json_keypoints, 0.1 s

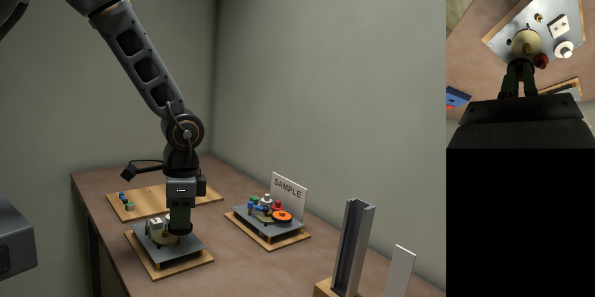R 412 -196 85, 0 0 -100, 65 76 0, 13. Base. Camera 22 -636 422, 72 62 -30, 67 -74 6
{"arm": {"points": [411.6, -195.9, 205.3, 401.4, -208.3, 85.3, 422.7, -183.2, 85.4]}, "base": [0.0, 0.0, 0.000]}

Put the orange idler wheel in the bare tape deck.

{"arm": {"points": [411.6, -195.9, 202.3, 402.8, -206.6, 82.2, 421.3, -184.8, 82.3]}, "base": [0.1, 0.0, 0.000]}
